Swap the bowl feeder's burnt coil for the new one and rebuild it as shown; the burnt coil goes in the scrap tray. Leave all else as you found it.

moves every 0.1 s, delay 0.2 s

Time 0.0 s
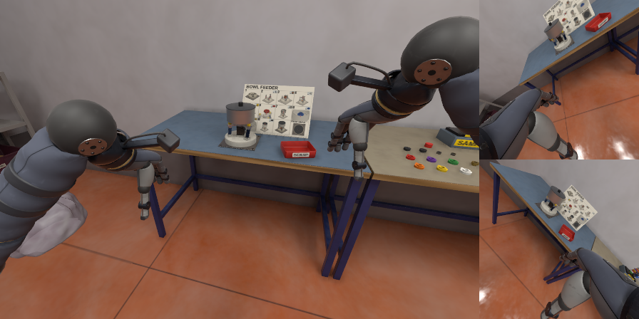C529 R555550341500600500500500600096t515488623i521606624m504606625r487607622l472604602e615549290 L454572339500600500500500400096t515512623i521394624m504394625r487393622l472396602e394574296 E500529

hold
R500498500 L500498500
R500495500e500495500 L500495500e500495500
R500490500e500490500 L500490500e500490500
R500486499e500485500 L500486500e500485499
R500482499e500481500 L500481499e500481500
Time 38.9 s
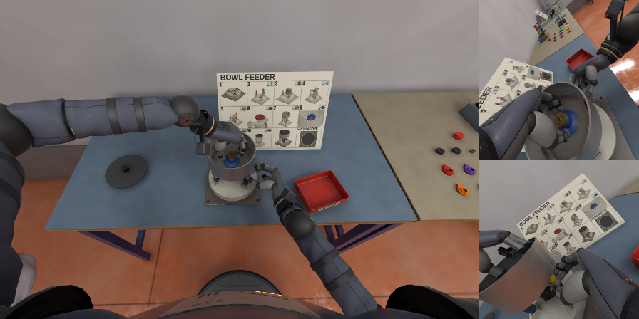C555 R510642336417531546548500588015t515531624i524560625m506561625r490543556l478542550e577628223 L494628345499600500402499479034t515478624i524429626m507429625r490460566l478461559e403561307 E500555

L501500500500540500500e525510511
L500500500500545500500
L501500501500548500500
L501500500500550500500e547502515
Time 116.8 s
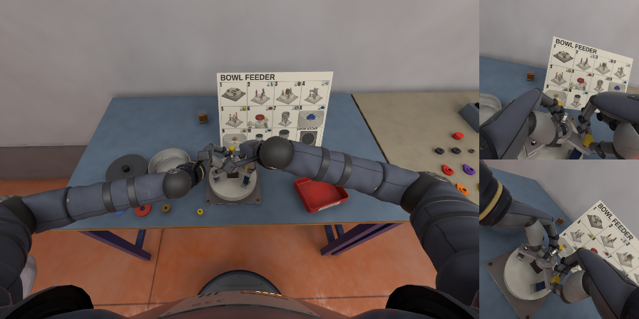C555 R507634338500600500464500593008t515534624i525557626m506558625r490543556l478542551e595594295 L493636346574563523528502404009t516469624i524446625m508444624r490458556l478458551e391595282 E500555

hold
hold
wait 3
R500502504
Re501497502
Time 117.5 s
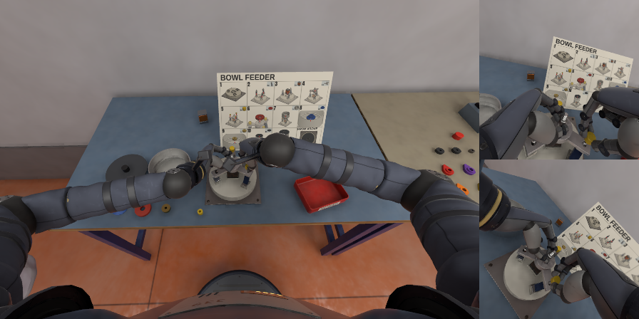C555 R507633338500600500464500593008t515534624i525557626m506558625r490543556l478542551e595594296 L493636346574563523528502404009t516469624i524446625m508444624r490458556l478458551e391595282 E500555

hold
R501501502
Rt503521492i496486494
hold
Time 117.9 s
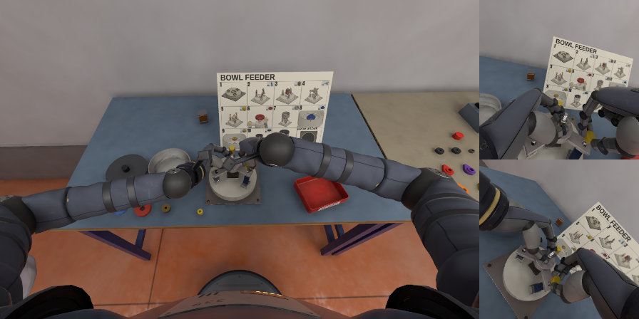C555 R507633338500600500464500593008t515534624i525557626m506558625r490543556l478542551e595593296 L493636346574563523528502404009t516469624i524446625m508444624r490458556l478458551e391595282 E500555

R505498497
R513495490
R524500482500500500500
R532510474
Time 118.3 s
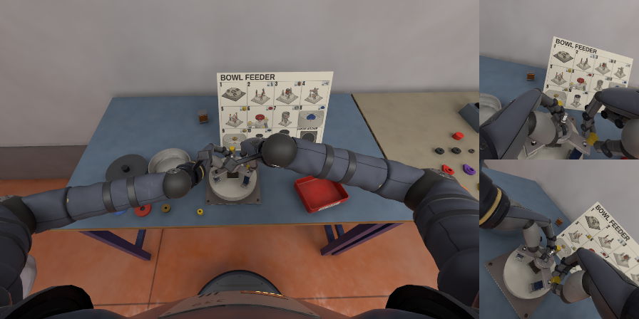C555 R510631336500600500464500593008t515534624i524557626m506558625r490543556l478542551e598593295 L493636346574563523528502404009t516469624i524446625m508445624r490458556l478458551e391595282 E500555

R532525475
R525539480
R520546484e517507473
R518548486e514506475
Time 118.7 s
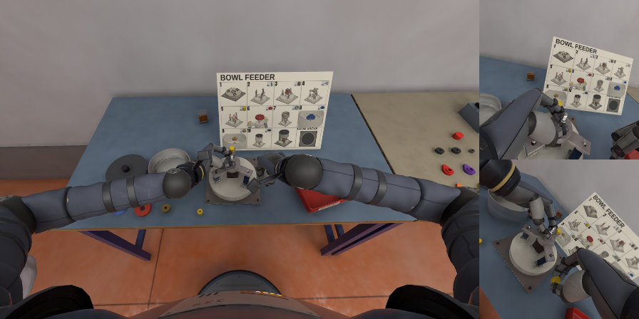C554 R523644324500600500464500593008t515534624i524557626m506558625r490543556l478542551e610594282 L493636346574563523528502404009t516469624i524446625m508444624r490458556l478458551e391594282 E500555

R514545490e508508480
R509540494e502509486
R504529498
R501518501
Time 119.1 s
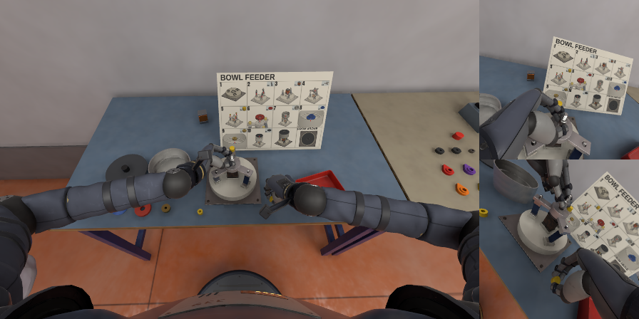C554 R528660320500600500464500593008t515534624i524557626m506558625r490543556l478542551e614597273 L493636346574563523528502404009t516469624i524446625m508444624r490458556l478458551e391594282 E500555

R500510501
hold
hold
R500501502500499500500t503519493i498488496m500491496
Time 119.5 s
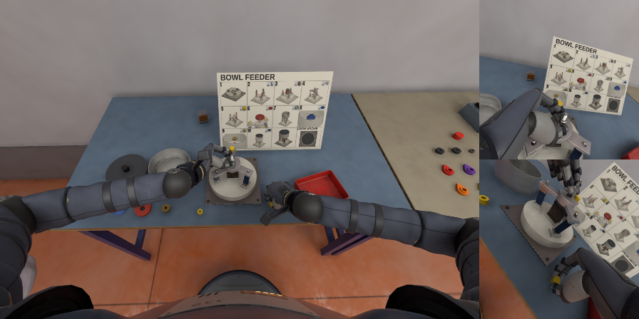C555 R529665319500600500464500593008t515534624i524557626m506558625r490543556l478542551e613599272 L493636346574563523528502404009t516469624i524446625m508444624r490458556l478458551e391594282 E500555

Rt501509497i499495498m500496498
R501500502t500499500i500501500m500501500
R500498502t500498500i499502500m500502500
R500488503500501500500t500497500i499503500m500503500
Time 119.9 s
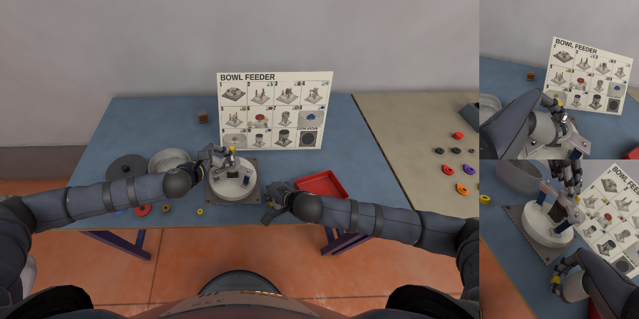C555 R529665320500600500463500593011t515532624i524558626m506559625r490543556l478542551e614599272 L493636346574563523528502404009t516469624i524446625m508444624r490458556l478458551e391594282 E500555

R498476504500500500500t500497500i499503500m500504500
R494465508500495500500t500491500i500511499m500510500r500499502l500499501
R490458514499490500500t500493500r500498506l501498505
R487455518499488500500r500499504l500499503e499477526
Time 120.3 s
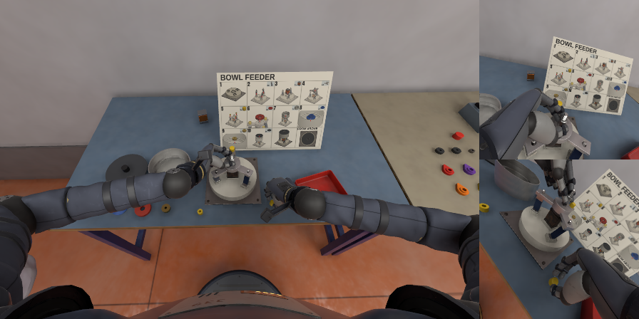C554 R527653322500600501459499591024t515526624i523565625m506566625r490543557l478542551e615596275 L493636346574563523528502404009t516469624i524446625m508444624r490458556l478458551e391594282 E500555

R484455520500487500500t500499500i500502500r500497504l501498505
R481457523500486500500r500498504l500499504
R479461527499486500500
R475468532499486500500
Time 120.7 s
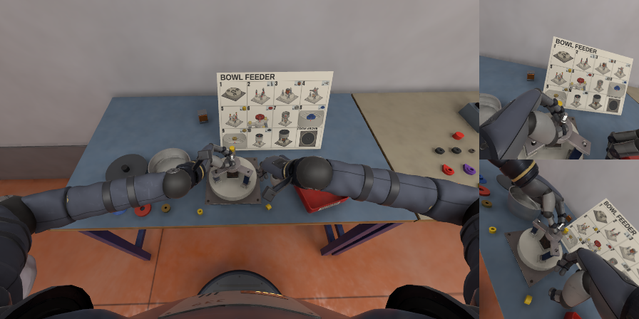C555 R521635329500600501443499582031t515524624i523570625m506570625r490540562l479539557e613586286 L493636346574563523528502404009t516469624i524446625m508444624r490458556l478458551e391594282 E500555

R472474535500487500500r500500502l501500502
R469481538500487500500
R468487540500487500500
R467494541500487501500r500501501
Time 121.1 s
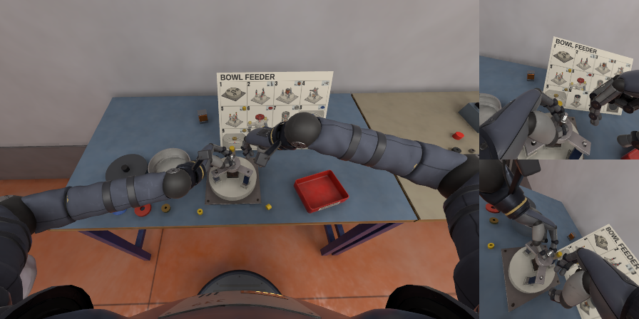C555 R509623343501600500428500569031t515524624i523570625m506570625r490539565l479539559e602580299 L493636346574563523528502404008t516469624i524446625m508444624r490458556l478458551e391594282 E500555

R468501540500487501500
R476518531500487500500e469500515
R484533521500488500500
R493536512
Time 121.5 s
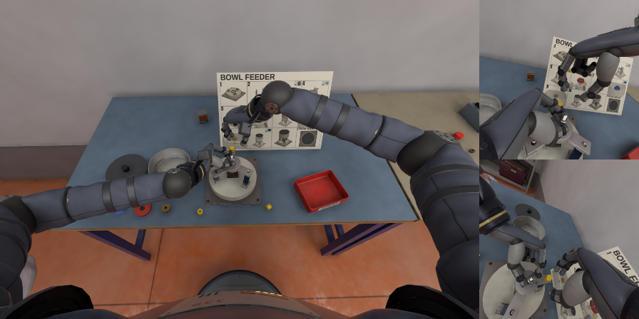C555 R495626359501600500414501551031t515524624i523570625m506570625r490540566l479539560e587578309 L493636346574563523528502404009t516469624i524446625m508445624r490458556l478458551e391594282 E500555

R499532504501498501500
R502523501
R501515501500500500500
R500508502
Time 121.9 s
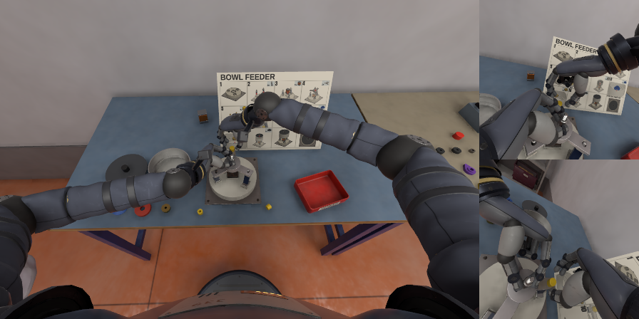C555 R494636361500600500412500548031t515524624i523570625m506570625r490540566l479539560e583583308 L493636346574563523528502404008t516469624i524446625m508445624r490458556l478458551e391594282 E500555

hold
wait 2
Rt500505500i500496500m500495500
hold
Rt500505500i500496500
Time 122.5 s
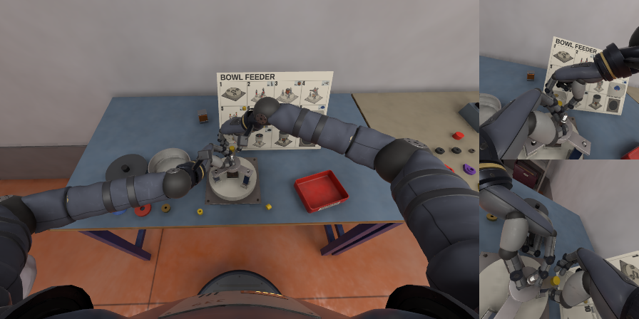C555 R494638361500600500412500548031t515524624i523570625m506570625r490540566l479539560e582584308 L493636346574563523528502404008t516469624i524446625m508445624r490458556l478458551e391594282 E500555

Rt500504500i500495500m500495500
Rt500504500
Rt500504500i500495500m500495500
Rt500505500i500495500m500495500
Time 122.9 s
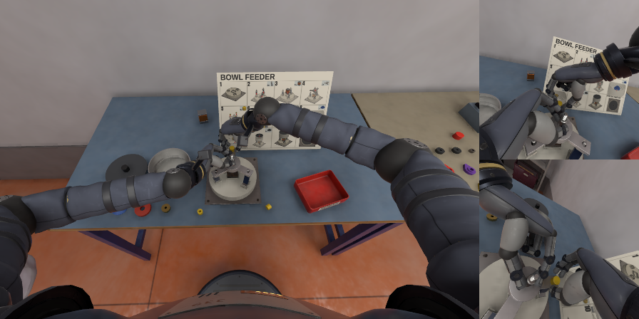C555 R494638361500600500412500548018t515530624i523563625m506563625r490540566l479539560e583584308 L493636346574563523528502404008t516469624i524446625m508445624r490458556l478458551e391594282 E500555

Rt500499500i500495500m500495500
Ri500495500m500495500
Rt500506498i500498499m500499499
Rt501516496i499495498m500496498r500500498l500500498
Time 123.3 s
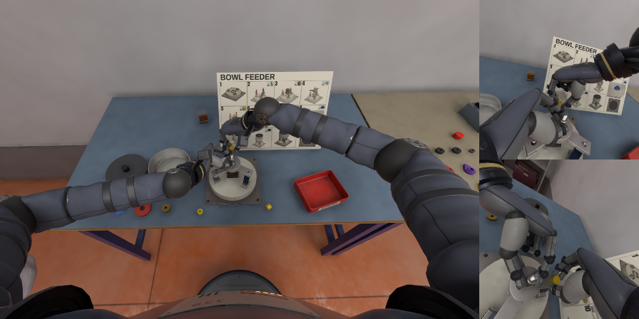C555 R494638361500600500412500548013t515530625i524558626m506557626r490540566l479539560e583584308 L493636346574563523528502404008t516469624i524446625m508445624r490458556l478458551e391594282 E500555

Rt502524492i498492497m499493496r500500497l500500497
Rt502525491i498490496m499491495
Ri498489496m499490495r500500497l501500497
Rr500500497
Rl501501498
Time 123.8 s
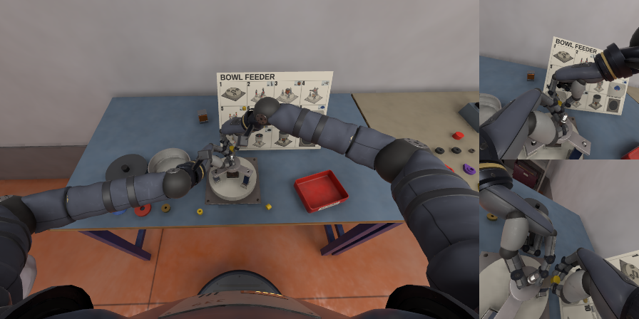C555 R494638361500600500412500548009t515534624i524558625m506557624r490540562l479539556e583584308 L493636346574563523528502404008t516469624i524446625m508445624r490458556l478458551e391594282 E500555

Rr500500497l500500498
hold
Rr500501497l500500498
hold
R499500503
R499499503i498489495r499501498l500501498
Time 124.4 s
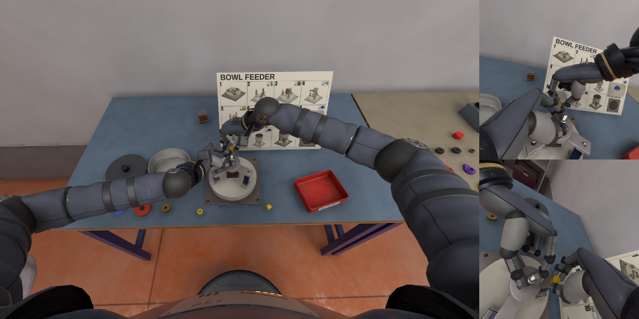C554 R494638361500600500412500548008t515534624i524558625m505557624r490541558l479540553e583584308 L493636346574563523528502404008t516469624i524446625m508445624r490458556l478458551e391594282 E500555

R499498503
R499497502
R499496502t503523491i497489496m500492496r500502499l500501499
R499495503
R499494503
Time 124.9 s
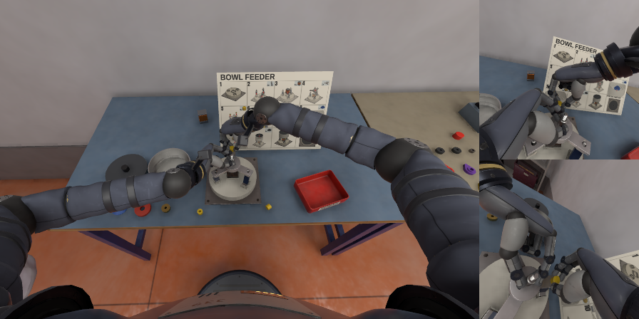C555 R494638360500600500412500548008t515534624i524558625m505556624r490542556l478541551e583584308 L493636346574563523528502404008t516469624i524446625m508445624r490458556l478458551e391594282 E500555

R500495502
R500498502
R501497502
R501493501
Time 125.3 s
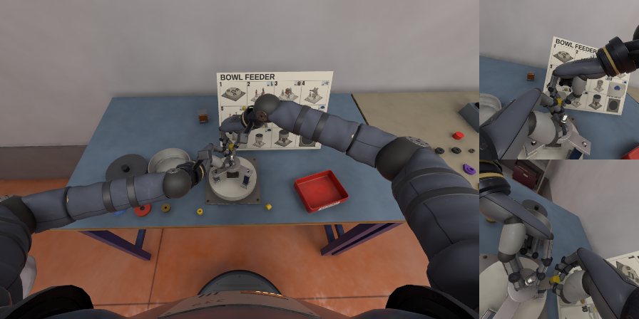C555 R494635361500600501412500548008t516535624i524559625m506557624r490543556l478542551e583583308 L493636346574563523528502404008t516469624i524446625m508445624r490458556l478458551e391594282 E500555

R500494501
hold
R500501502
hold
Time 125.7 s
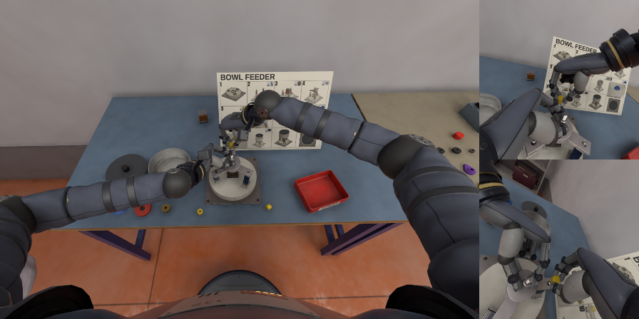C555 R494632361500600500412500548008t516535624i524559625m506557624r490543556l478542551e583582309 L493636346574563523528502404008t516469624i524446625m508445624r490458556l478458551e391594282 E500555

hold
R506490498t502522492i498487495 L499511499t501488497i498506498m499505498
R513478494500501500500 L499507499t500501500i500501500m500501500
R523476488500502500500 L500502499t500502500i500499500m500499500
R532482481e536488487 L500498499498500502500t500503500i500498500m500497500
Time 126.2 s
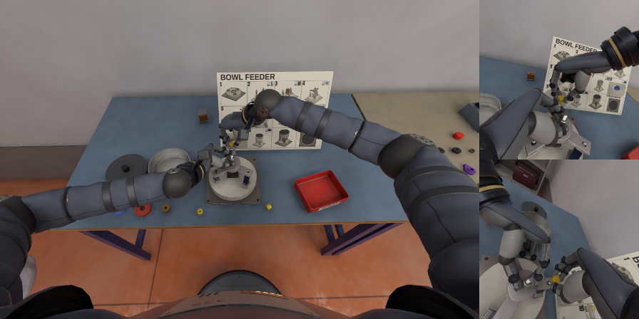C555 R497628359500600501412500548008t515535624i524559625m506557624r490543556l478542551e587580308 L493636345574563523528501404010t516469624i524445626m508444624r490458556l478458551e391594281 E500555

R539497475499502500500 L500497500499502504500t500503500i500496500m500496500
R542512472499502500500 L501497500500505507500t500507500i500488499m500490500r500501502l500501501
R542523472500502500500 L502499500501508511500t500505500i499487499m499490501r500503503l501503503
R539529475500502500500 L502499501501510514500t499502500i499491500m499492501r500501506l500502505
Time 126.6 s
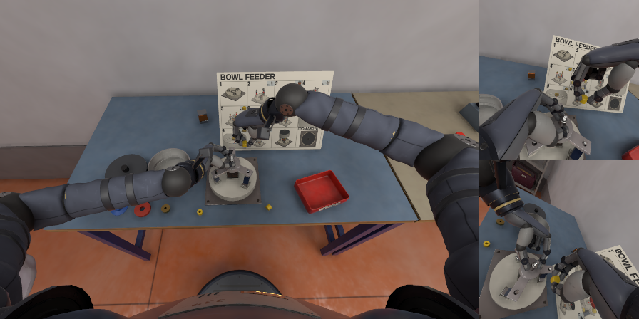C555 R512626348500600500414500551008t515535624i525558625m506557624r490543556l478542551e604578299 L493635345571568519525502403019t516474624i525440626m508439624r490458557l478459551e391591283 E500555

R532538479 L501500502501511515500m499496501e503478519
R526545484500502500500 L502499502501511515500r500500503l500500503
R521549487500502499500 L502499501500511514500m499499500r500500502
R518549488500502499500 L502500501500511514500r500500502l501500502
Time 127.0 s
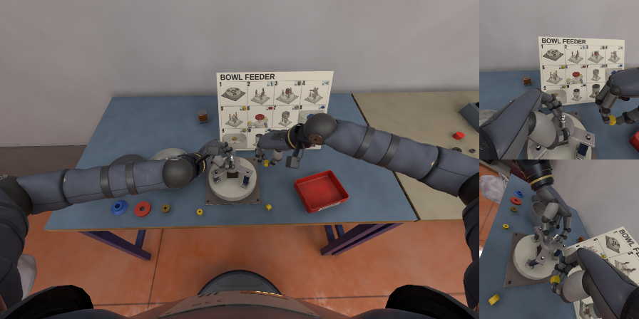C555 R527641339500600501415499553008t515535624i525558625m506557624r490543556l478542551e615582285 L493635345557582511508507401030t515476624i524431626m507431625r490460562l478461556e392583291 E500555

R513545491 L502500501501511515500r500500502
R508540495500501500500t502521492i496486495 L502500501501511515500r500500502l500500502
R503528498 L502500501501511515500r500500502l500500502e511480517
R500516500 L502500500501511515500
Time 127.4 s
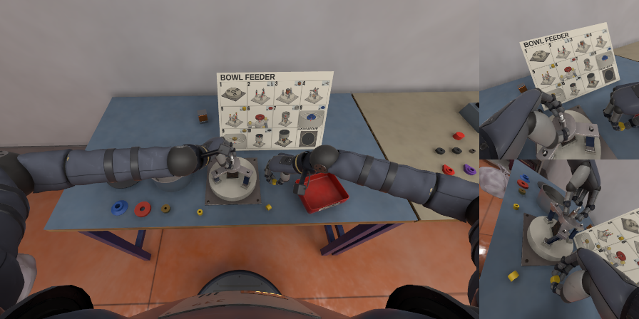C555 R532659336500600501416500555008t515535624i525558625m506557624r490543556l478542551e616588280 L493636345541591504492508401030t515476624i524431626m506431625r490460564l479461558e396576298 E500555

R500507500 L502500500501510515500
L503500500501510515500
L503500500500511514500
L503501501500510513500
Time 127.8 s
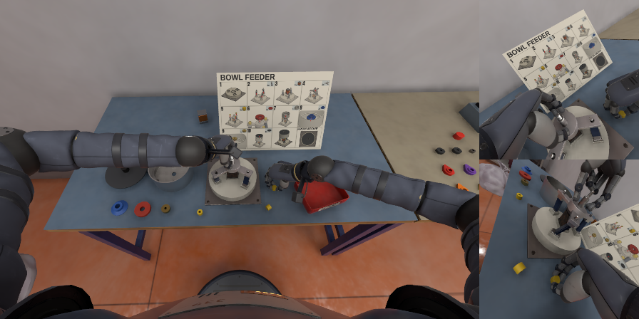C555 R533665335500600501417500555008t515535624i523559626m505557624r490543556l478542551e615590279 L494636345520598501475506403030t515475624i524431626m506431625r490460566l479461560e402569305 E500555

L502500501501508511500
L502500499501505508500e511490508
L501500500500503504500
hold
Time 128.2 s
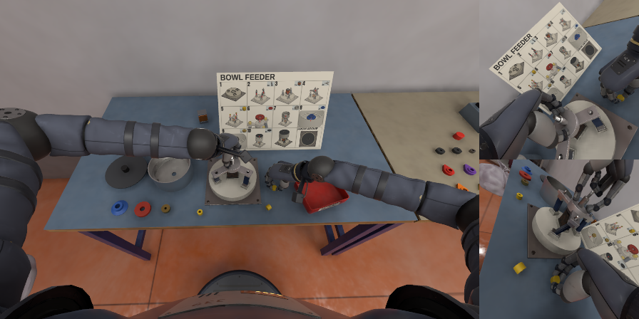C555 R533665335500600501417500555008t515535624i523559626m505557624r490543556l478542551e615590279 L494636345502600500461501408030t515475624i524431626m506431625r490460566l479461560e407564309 E500555

hold
Rt501521492i498486494m500492497
hold
hold
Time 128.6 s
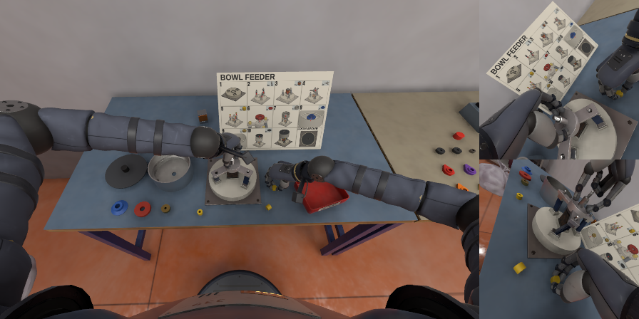C555 R533665335500600501417500555008t515535624i523559626m505557624r490543556l478542551e615590279 L494636345500600500460500408030t515475624i524431626m506431625r490460566l479461560e408563310 E500555

L500499499
L501499498
hold
hold
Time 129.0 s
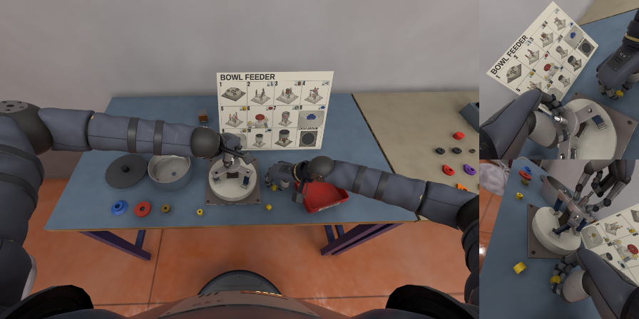C555 R533665335500600501417500555008t515535624i524558625m506557625r490543556l478542551e615590279 L494636345500600500460500408030t515475624i524431626m506431625r490460566l479461560e408563309 E500555

L500500500
hold
Rt501513496i498491497m500495498 Lt500495500i500506500m500504500
R500501500t500502500i500499500m500499500
R500501500500499500500t500499500i500501500m500501500 Li500506499m500504500
R500500500t500498500i500503500m500503500 Lt500496500i500506499m500504500
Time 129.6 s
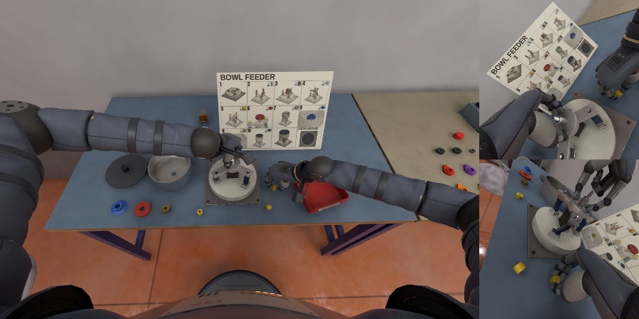C555 R533665335500600501417500555009t515534625i524559625m505557625r490543556l478542551e615590279 L494636345500600500460500408023t515472624i524435626m506433625r490460566l479461560e408563310 E500555

R500496500t500497499i500504500m500504500 Lt500496500i500505500m500504500
R500487500500501500500t500495499i500506499m500507500r500499501l500499501e504492502 Lm500504500
R501477502500499500500t500487500i500514500m500515500r500499502 Lt500496500i500504500m500504500
R501469504499495500500t500483500i500518500m500519500r500498506l500499504 Lt500501500i500505500m500504500
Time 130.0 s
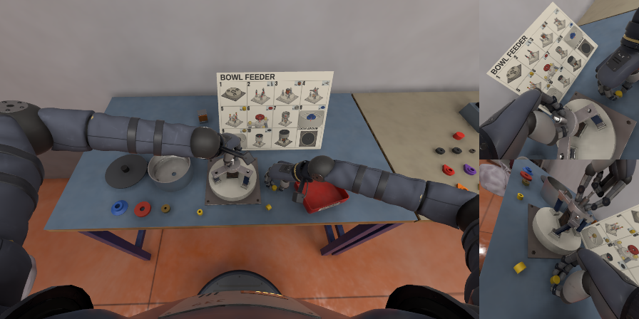C555 R533664335500600501416500555015t515531624i524562625m505560625r490543556l478542551e615588280 L494636345500600500460500408014t515468624i524441625m506437625r490460566l479461560e408563309 E500555

R502464507499490500500m501515500r500499504l501499504 Li500504500m500504500
R503461510500487500500r500497504l501499506 Li499500500m500504501
R503460512500485500500r500499505 Lm500504500
R504461512499485500500l500499504 Lm500505500
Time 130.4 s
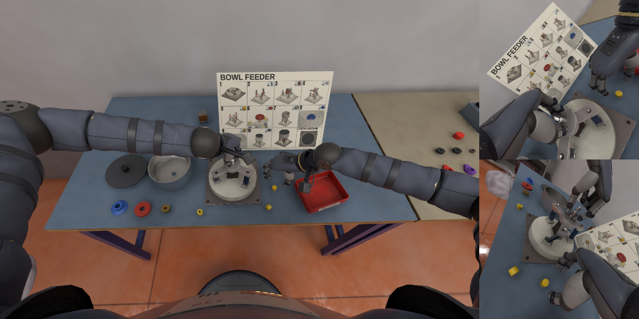C555 R534648338500600501410500544051t515514624i524580625m506580625r490541561l478540555e618580283 L494636345500600500460500408011t515469625i524443626m506442625r490460566l479461560e408563309 E500555

R503465510499487500500l500500502 Lt500493498i500506498m500503498
R502474507499490500500 Lt501486496i499509497m500505496r500500497l501500497
R502485504499494500500r500500501 Lt501484495i499510497m499506496
R501493502 Lr500500497
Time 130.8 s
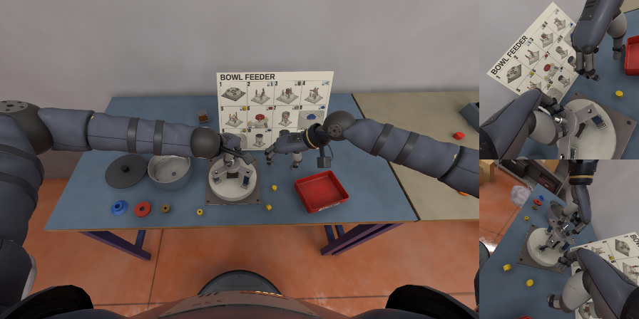C555 R535633342500600500403500525052t515513624i524581625m506580625r490540565l478539559e618574287 L494636345500600500460500408008t515468624i524444625m506444625r490460566l479461559e408563309 E500555

Lr500500497l501500497
Lr500500497
hold
Lr500500497l500500498
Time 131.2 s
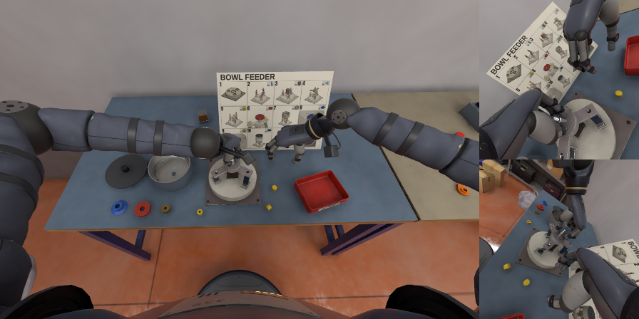C555 R535631343500600499403500524053t515513624i524581625m506580625r490540566l478539559e617574287 L494636345500600500460500408007t515467624i525445625m505444625r490460561l479461555e408563309 E500555

hold
R499500498 L499499500
Lt502486496r500499498l500499498
hold
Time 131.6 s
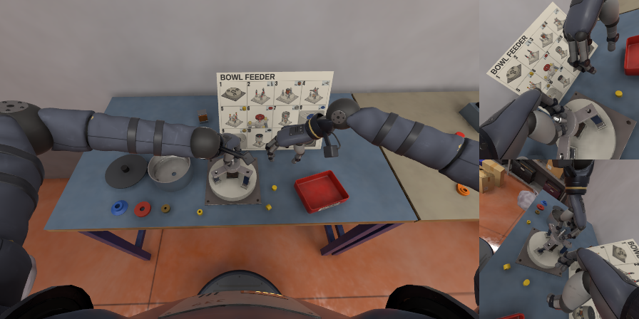C555 R535631343500600499403500524053t515513624i524581625m506580625r490540566l478539559e617574287 L494636345500600500460500408007t515467624i525445625m505444625r490460559l479461553e408563309 E500555

hold
L500493500i497508497r499499499l500499499
L500488500
R500499499 L500483499m500507497r499499499
L500480499i498509496r500499499l500499500
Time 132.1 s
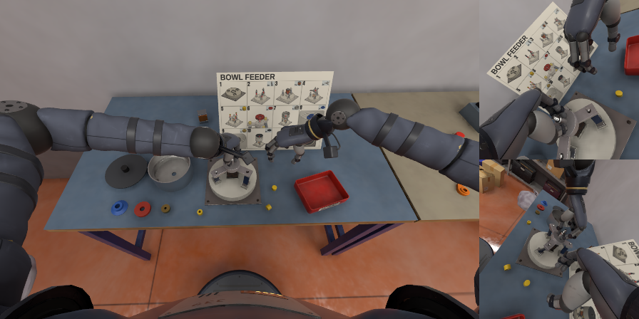C555 R535631343500600499403500524053t515513624i524581625m506580625r490540566l478539559e617574287 L494634345500600500460500408007t515466624i524445626m505444625r490459557l479459551e407561309 E500555

L500479500t503484494i498510496m500508496r500498499
L500482499t503481493i498511495
L500490499t503480493m500509496
L500496500i497511495
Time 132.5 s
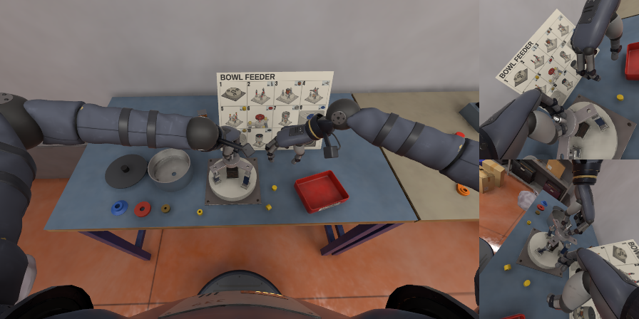C555 R535631342500600499403500524053t515513624i524581625m506580625r490540566l478539559e618574287 L494626345500600500460500408006t515466624i524445625m505444625r490457556l478458551e406557309 E500555

hold
hold
R486500500501497500500 L486499499e489496494
R471501501501494500500 L470499499e476494486
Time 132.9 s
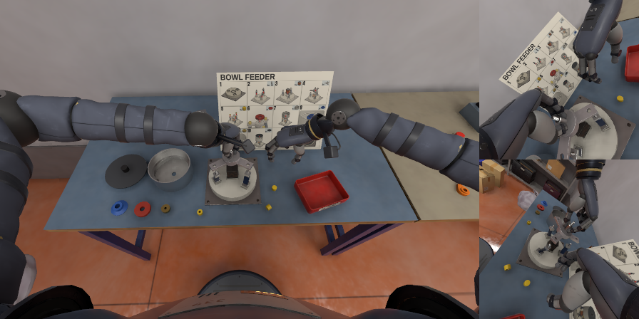C555 R535631342500600499403500524053t515513624i524581625m506580625r490540566l478539559e618574287 L494625344500600500460500408006t515466624i524445625m506444625r490457556l478458551e406557309 E500555

R456502501500492500500 L455499499e464493477
R447502502500491500500 L446499498e458495469
R444501502501490500500 L443499498e457493464
R446502501501490500500 L445499498e462492463
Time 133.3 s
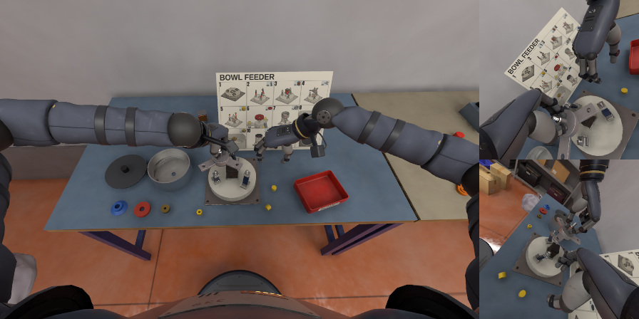C555 R518632343500600500401500513053t515513624i524581625m506580625r490540566l478539559e606577297 L477625344500600500460500408006t515466624i524445625m506444625r490457556l478458551e391555300 E500555

R451508501501491500500 L446498498e464491460
R457516501500492500500 L446498497e468494458
R474526500500495500500 L445499498e473495459
R491533500 L447500498e477494461
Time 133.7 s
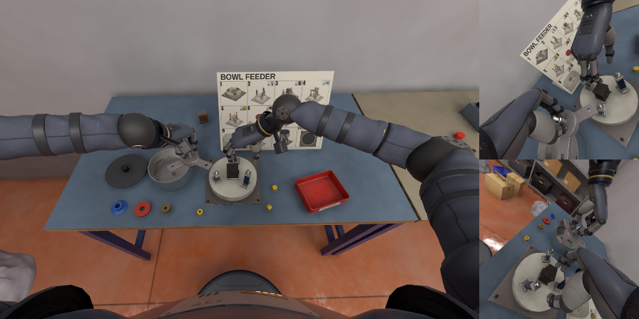C555 R499635344500600500400500500053t515513624i524581625m506580625r490540566l478539559e588580306 L455625343500600500460500408006t515466624i524445625m506444625r490457556l478458551e376551282 E500555

R501527500 L459498499e484495470
R503516500 L474497499
L487499499
R501502499
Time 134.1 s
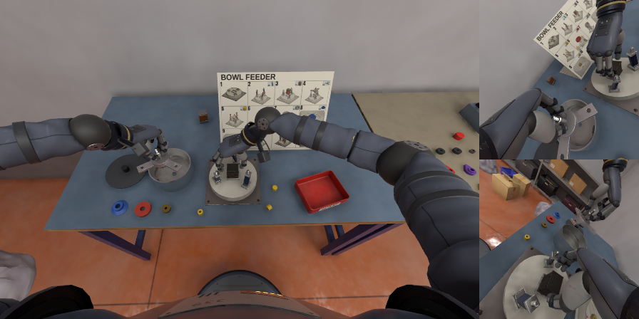C555 R494646344500600500400500497053t515513624i524581625m506581625r490540566l478539559e584586306 L435625343500600500460500408006t515466624i524445625m506444625r490457556l478458551e369550269 E500555

hold
hold
R500500500
hold
